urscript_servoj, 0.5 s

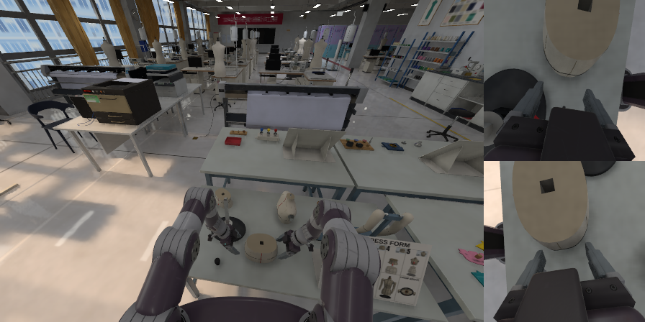R joints 18 59 43 66 -122 -35 22, 429 -192 65, 3 50 -86, 100 -7 0, 80. L joints -6 78 5 88 -104 -31 19, 446 38 63, -4 -49 -87, -100 7 0, 80. Torso joints 777. Base. Camera 30 1 966, 79 2 -62, 3 -100 0
servoj([0.3078, 1.0292, 0.7477, 1.1456, -2.1262, -0.6117, 0.3778]) # right
rq_move(39) # right
servoj([-0.1033, 1.3585, 0.0842, 1.5381, -1.8209, -0.5371, 0.3233]) # left
rq_move(38) # left
set_torso([0.777])
set_base([0.000, 0.000, 0.0000])

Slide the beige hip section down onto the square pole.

servoj([0.2946, 1.0775, 0.7458, 1.1072, -2.1023, -0.6027, 0.3653]) # right
servoj([-0.1800, 1.4035, 0.0935, 1.4839, -1.7382, -0.5263, 0.3183]) # left
rq_move(11) # left
set_base([0.000, 0.000, -0.0002])
